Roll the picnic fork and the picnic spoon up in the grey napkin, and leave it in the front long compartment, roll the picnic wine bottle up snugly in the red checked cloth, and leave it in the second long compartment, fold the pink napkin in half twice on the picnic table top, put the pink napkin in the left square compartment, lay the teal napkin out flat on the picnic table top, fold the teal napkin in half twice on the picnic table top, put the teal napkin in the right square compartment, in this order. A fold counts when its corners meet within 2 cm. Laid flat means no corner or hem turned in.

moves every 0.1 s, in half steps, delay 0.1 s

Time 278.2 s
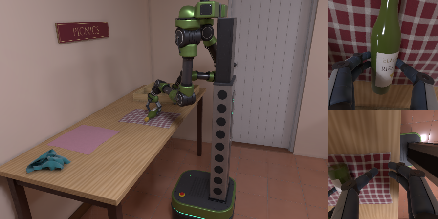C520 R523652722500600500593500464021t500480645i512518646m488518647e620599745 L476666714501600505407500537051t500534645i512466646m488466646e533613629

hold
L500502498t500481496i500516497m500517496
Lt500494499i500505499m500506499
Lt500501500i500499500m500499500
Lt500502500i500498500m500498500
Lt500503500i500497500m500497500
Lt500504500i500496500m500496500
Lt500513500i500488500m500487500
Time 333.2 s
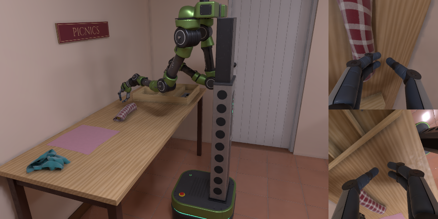C520 R507631764499600500566501425019t500481646i512517647m488518647e592612720 L411648741465593513412463530050t500536649i512468651m488469651e502599663

L514500490492498478500t500517497
L514502490492498476500
L514502490492498476500t500504499
L512502490492498476500
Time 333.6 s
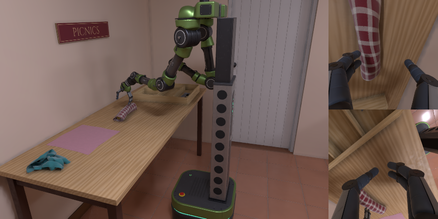C520 R507631764499600500566501425019t500481646i512517647m488518647e592611720 L413648739477597509408475531101t500560646i512442647m488441647e499596665

L512504488492500476500
L510508490492500476500
L512514490492498476500
L510518490492498480500
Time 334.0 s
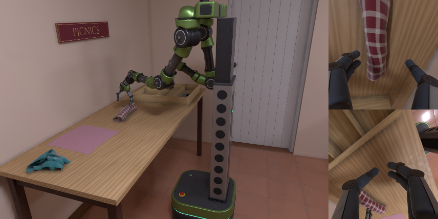C520 R507631764499600500566501425019t500481646i512517647m488518647e592611720 L415650738491600503406490531102t500560646i512441647m488441646e495593667

L508518490494498484500
L504514492496500490500
hold
L502502496
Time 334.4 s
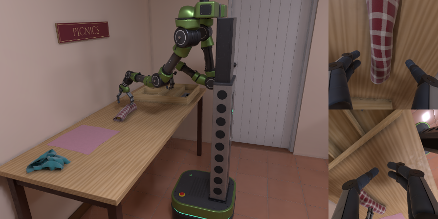C520 R507631764499600500566501425019t500481646i512517647m488518647e592611720 L416653736499600500405499531102t500560646i512441647m488441646e493591669

hold
hold
L502504496
L502510496
L502520496500498500500
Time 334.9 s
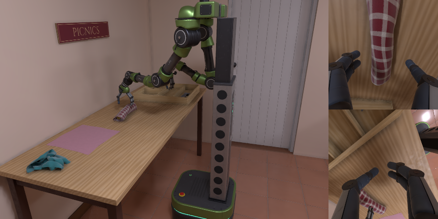C520 R507631764499600500566501425019t500481646i512517647m488518647e592611720 L416654736500600500405500531102t500560646i512441647m488441646e493591669

L504526496
L504528496502496500500
L504528496
L504530494
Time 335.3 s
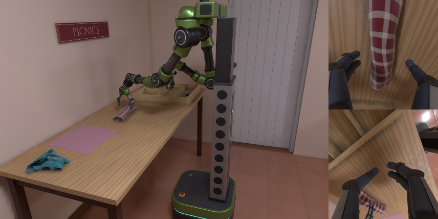C520 R507631764499600500566501425019t500481646i512517647m488518647e592611720 L417658736500600500404500529102t500560646i512441647m488441646e493591669

L504530492500498500500
L504530492
L502528492500498500500
L502524494
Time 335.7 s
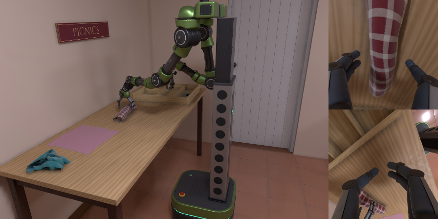C520 R507631764499600500566501425019t500481646i512517647m488518647e592611720 L417664735500600500404500528102t500560646i512441647m488441646e493591669

L500520494502498500500
hold
hold
L502500498500498500500
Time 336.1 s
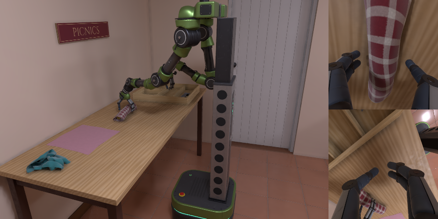C520 R507631764499600500566501425019t500481646i512517647m488518647e592611720 L417666735500600501404500527102t500560646i512441647m488441646e492591669

hold
hold
hold
Lt500496500i500504500m500506500
hold
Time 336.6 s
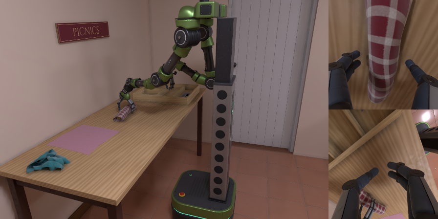C520 R507631764499600500566501425019t500481646i512517647m488518647e592611720 L417667735500600500404500527101t500560646i512442647m488442646e492590669

Lt500496500i500504500m500506500
Lt500496500i500505500m500506500
Lt500495500m500506500
Li500505500m500506500
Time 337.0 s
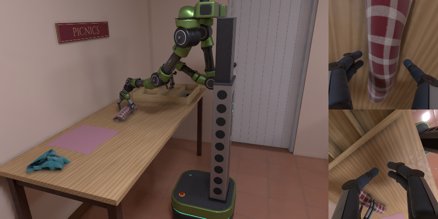C520 R507631764499600500566501425019t500481646i512517647m488518647e592611720 L417667735500600500404500527089t500554646i512447647m488449646e492590669

Lt500495500i500505500m500506500
Lt500495500i500505500m500506500
Lt500495500i500505500m500506500
Lt500495500i500505500m500505500
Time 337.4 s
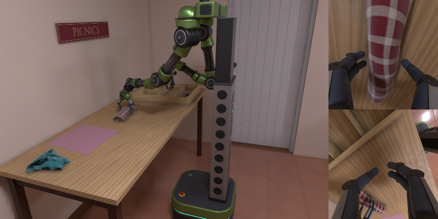C520 R507631764499600500566501425019t500481646i512517647m488518647e592611720 L417667735500600500404500527077t500549646i512453647m488456646e492590669

Lt500495500i500505500m500505500
Lt500495500i500505500m500505500
Lt500495500i500505500m500505500
Lt500495500i500505500m500505500
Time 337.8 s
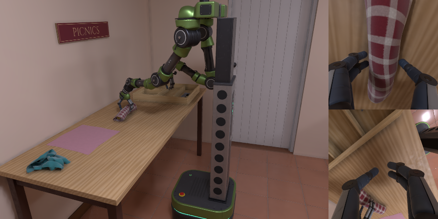C520 R507631764499600500566501425019t500481646i512517647m488518647e592611720 L417667735500600500404500527066t500543646i512458647m488461646e492590669

Lt500495500i500505500m500505500
Lt500495500i500505500m500505500
Lt500495500i500505500m500505500
Lt500495500i500505500m500505500
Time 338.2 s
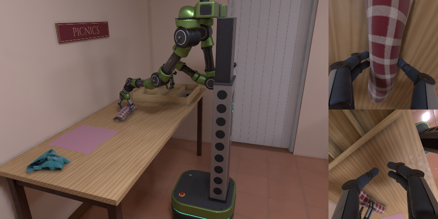C520 R507631764499600500566501425019t500481646i512517647m488518647e592611720 L417666735500600500404500527059t500539646i512463647m488463647e492590669

Lt500495500i500505500
Lt500499500
hold
Lm500501500
Lt500499500i500505500
Li500501500m500501500
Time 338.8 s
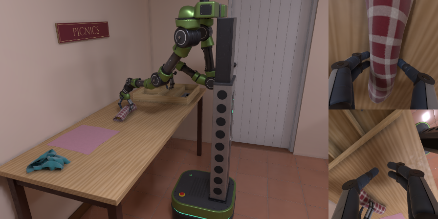C520 R507631764499600500566501425019t500481646i512517647m488518647e592611720 L417666735500600500404500527059t500539646i512463647m488463647e492590669

Lt500489498i500509499m500509499
Lt500479495i500516497m500517497
Lt500472492i500522495m500522495
Li500523495
Lm500523495
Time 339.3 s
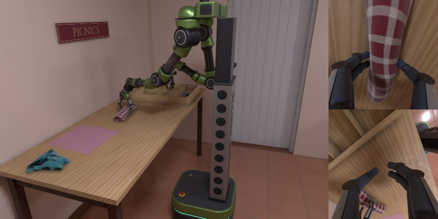C520 R507631764499600500566501425019t500481646i512517647m488518647e592611720 L417666735500600501404500527056t500537645i512463647m488463647e492590669

hold
hold
hold
L502498498
L502494498
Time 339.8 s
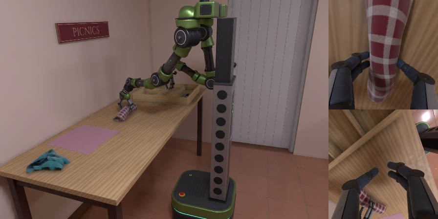C520 R507631764499600500566501425019t500481646i512517647m488518647e592612720 L417666735500600500404500527056t500537645i512463647m488463647e492590669

L502490498
L502488498
L502486496t500474493
L504484496t500473493
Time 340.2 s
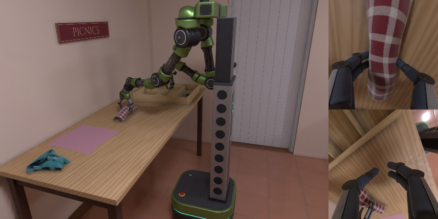C520 R507631764499600500566501425019t500481646i512517647m488518647e592612720 L417665734500600501404500527054t500536645i512465647m488465647e493591668

L504484498i500522495m500522495
L504486498t500476493i500520495m500520495
L502484498t500480495i500516496m500516496
L504486498t500486498i500513498m500512498
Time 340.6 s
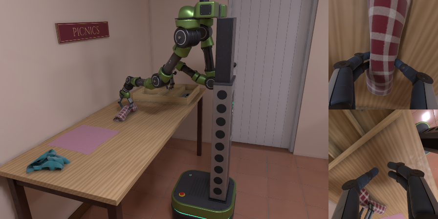C520 R507631764499600500566501425019t500481646i512517647m488518647e592611720 L417662734500600501404500527041t500529643i512471646m488471646e494592668

L504490498t500493499i500508499m500508499
Lt500496500i500505499m500505500
Lt500495499i500506499m500506499
L502500498t500494499i500506499m500506499
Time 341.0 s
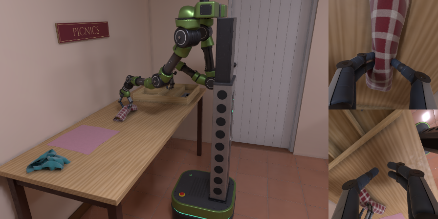C520 R507631764499600500566501425019t500481646i512517647m488518647e592611720 L418661734500600501404500527034t500526644i512475645m488475645e494592668

Lt500493499
Lt500491499i500506499m500507499
Lt500491498i500507499m500507499
Lt500490498i500508499m500508499
Lt500489497i500509498m500509498
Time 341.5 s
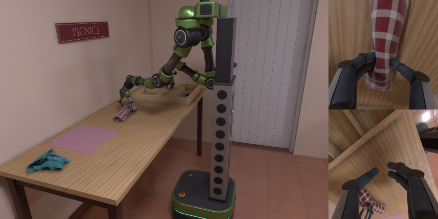C520 R507631764499600500566501425019t500481646i512517647m488518647e592611720 L418661734500600501404500527030t500524644i512477646m488477646e494592668

Lt500493499i500506499m500506499
Lt500497500i500503500m500503500
hold
hold
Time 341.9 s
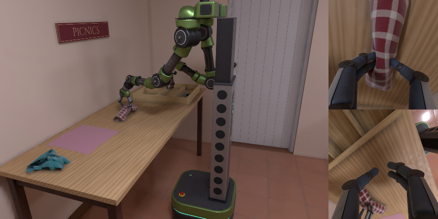C520 R507631764499600500566501425019t500481646i512517647m488518647e592611720 L418661734500600501404500527029t500524644i512478646m488477646e494592668

Lm500504499
Lt500495499i500504499m500505499
Lt500494499i500505499m500506499
Lt500495499i500504499m500505499
Lt500496499m500504499
L502498498
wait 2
Lt500495499i500504499m500505499
L502498498t500494499i500505499m500506499
Lt500493499
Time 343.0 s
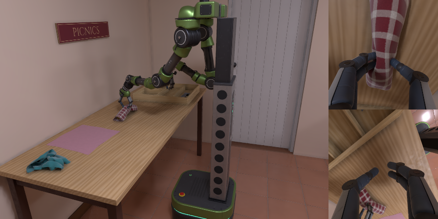C520 R507631764499600500566501425019t500481646i512517647m488518647e592612720 L418660735500600501404500527027t500523644i512479646m488479646e494592668

Li500505499m500506499
Lt500497499i500503499m500504499
hold
Lt500505501i500495501m500496501
Lt500521503i500478503m500479502
Lt500534501i500466501m500467501
Lt500531499i500468499m500468499
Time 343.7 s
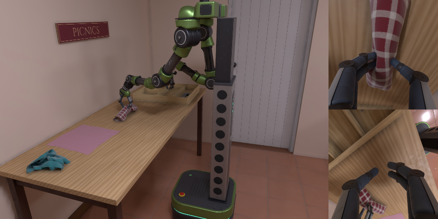C520 R507631764499600500566501425019t500481646i512517647m488518647e592612720 L418661734500600500404500527047t500533647i512469648m488469648e494592668

Lt500519498i500480498
hold
hold
hold
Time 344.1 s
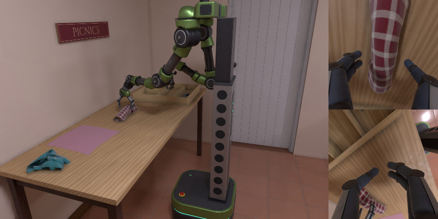C520 R507631764499600500566501425019t500481646i512517647m488518647e592611720 L418661735500600500404500527098t500558645i512443647m488443647e494592668

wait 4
L502506498
L502514498
L502522496
L502524496
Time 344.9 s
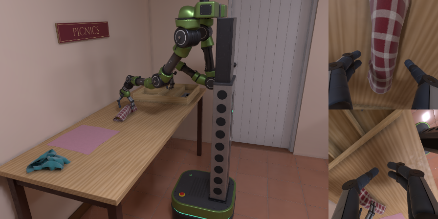C520 R507631764499600500566501425019t500481646i512517647m488518647e592611720 L418662735500600500404500527098t500558645i512443647m488443647e494592668

L500524496
L500526496
L498524498500502500500
L498524498
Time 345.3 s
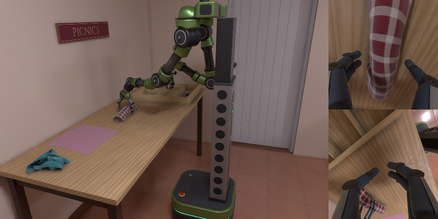C520 R507631764499600500566501425019t500481646i512517647m488518647e592611720 L418667734500600500404500527098t500558645i512443647m488443647e493591669

L498520500
L498518498
L500512498
hold
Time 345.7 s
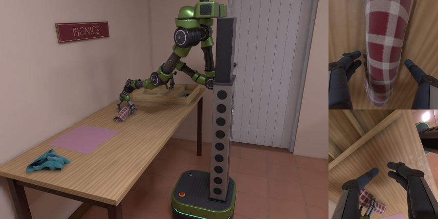C520 R507631764499600500566501425019t500481646i512517647m488518647e592611720 L417670734501600500404500528098t500558645i512443647m488443647e491589670

hold
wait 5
L502496498
hold
hold
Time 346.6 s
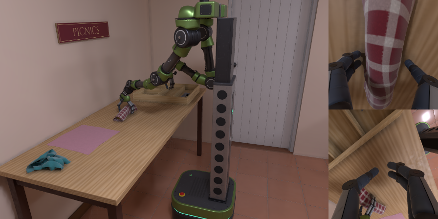C520 R507631764499600500566501425019t500481646i512517647m488518647e592611720 L417671734500600500404500528098t500558645i512443647m488443647e491589670

hold
Lt500496500i500503500m500504500
Lt500494500i500504500m500505500
Li500504500m500505500
Lt500494500i500504500m500505500
Lt500494500i500504500m500505500
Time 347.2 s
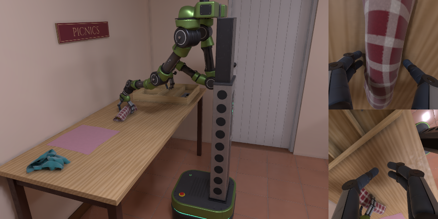C520 R507631764499600500566501425019t500481646i512517647m488518647e592611720 L417671734500600500404500528089t500553645i512446647m488447646e491589670

Lt500494500i500505500m500505500
Lt500494500i500505500m500505500
Lt500494500i500505500m500505500
Lt500495500i500505500m500505500
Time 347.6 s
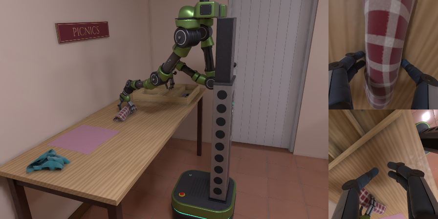C520 R507631764499600500566501425019t500481646i512517647m488518647e592611720 L417671734500600500404500528077t500546645i512452647m488453646e491589670

Lt500495500i500505500m500505500
Lt500495500i500505500m500505500
Lt500495500i500505500m500505500
Lt500495500i500505500m500505500
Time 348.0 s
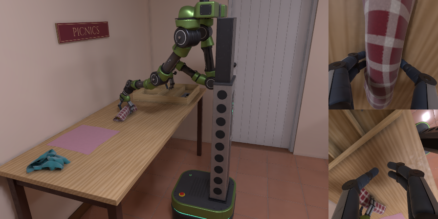C520 R507631764499600500566501425019t500481646i512517647m488518647e592611720 L417671734500600500404500528065t500540645i512457647m488458646e491589670

Lt500495500i500505500m500505500
Lt500495500i500505500m500505500
Lt500495500i500505500m500505500
Lt500495500i500505500m500505500
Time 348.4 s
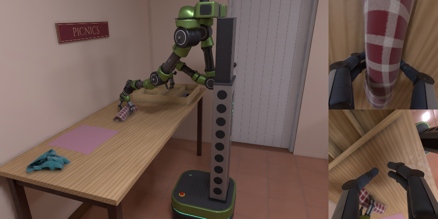C520 R507631764499600500566501425019t500481646i512517647m488518647e592611720 L417671734500600500404500528056t500536645i512462647m488463646e491589670

Li500505500m500505500
Lt500499500i500505500m500505500
Li500505500m500505500
Lt500499500i500506500m500505500
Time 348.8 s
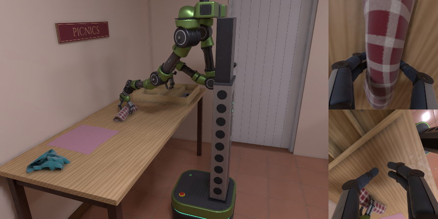C520 R507631764499600500566501425019t500481646i512517647m488518647e592611720 L417671734500600500404500528055t500537646i512465647m488465647e491589670

Lt500499500m500505500
Lt500499500i500506500m500505500
Li500506499m500506499
Lt500499499i500506499
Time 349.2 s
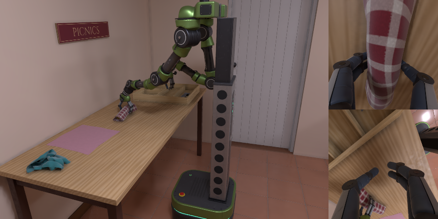C520 R507631764499600500566501425019t500481646i512517647m488518647e592611720 L417671734500600500404500528054t500538646i512467647m488467647e491589670

Lt500499499i500507499m500506499
Lt500499500
Lt500499500
Lt500499500m500505500
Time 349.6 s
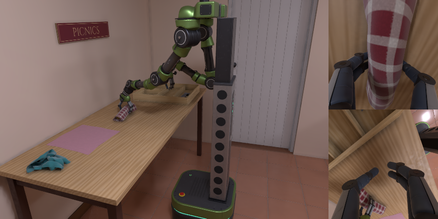C520 R507631764499600500566501425019t500481646i512517647m488518647e592611720 L417671734500600500404500528055t500540646i512469647m488469647e491589670

Lt500500499i500506500m500505500
Lm500506500
Li500506500
Lt500499500i500507499m500506499
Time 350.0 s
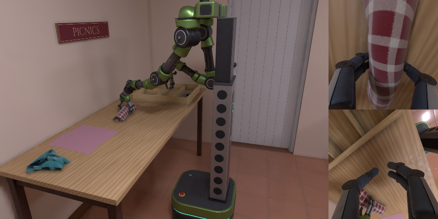C520 R507631764499600500566501425019t500481646i512517647m488518647e592611720 L417671734500600500404500528055t500542645i512470648m488471647e491589670

Lt500499500i500508499m500507499
Lt500499500
Lt500499500i500508499
Lt500499500i500503499m500507499
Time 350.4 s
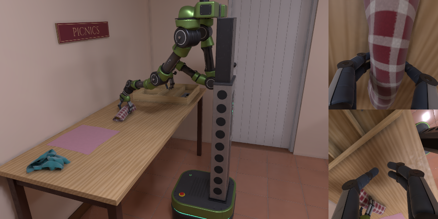C520 R507631764499600500566501425019t500481646i512517647m488518647e592611720 L417671734500600500404500527054t500544645i512473648m488473647e491589670

Lt500499500i500502499
Lt500499500
Lt500494500i500506498
Lt500483498i500514496m500513496
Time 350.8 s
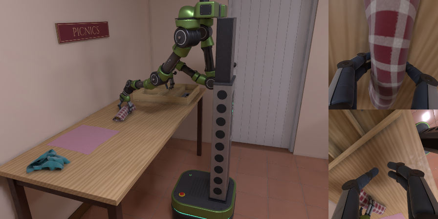C520 R507631764499600500566501425019t500481646i512517647m488518647e592611720 L417671734500600500404500528054t500546645i512474647m488475647e491589670

Lt500473495i500521493m500520493
Lt500471494i500523492m500522492
Lt500471494
Lt500473494i500523492m500522492
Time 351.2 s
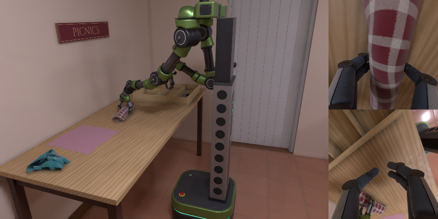C520 R507631764499600500566501425019t500481646i512517647m488518647e592612720 L417671734501600500404500528047t500540644i512475647m488477646e491589670

Li500523492
hold
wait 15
L502492498
L502490496
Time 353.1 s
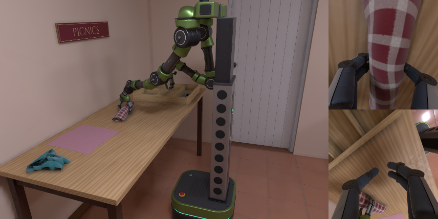C520 R507631764499600500566501425019t500481646i512517647m488518647e592611720 L417671734501600500404500528047t500540644i512475647m488477646e491589670

L502486496
L502484496i500524492
L502482498m500522492
L502480498
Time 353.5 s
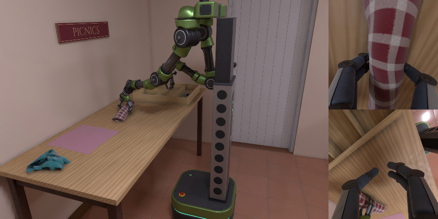C520 R507631764499600500566501425019t500481646i512517647m488518647e592611720 L417670734501600500404500528046t500539644i512476647m488477646e492590669

L504480498
L504476498
L504474498m500522493
L504476498
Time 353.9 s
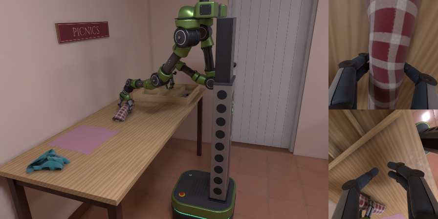C520 R507631764499600500566501425019t500481646i512517647m488518647e592611720 L417668734501600500404500528046t500539644i512476647m488477646e493591668

L502480496
L502486496498500502500t500474494
L502488496m500523492
hold
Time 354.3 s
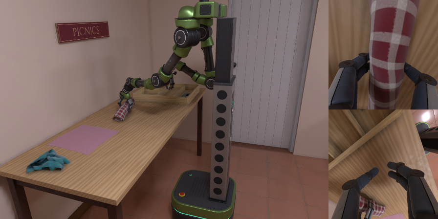C520 R507631764499600500566501425019t500481646i512517647m488518647e592611720 L417665734500600500404500528046t500539644i512476647m488477647e493592668

hold
hold
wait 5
L502496500
L502500500
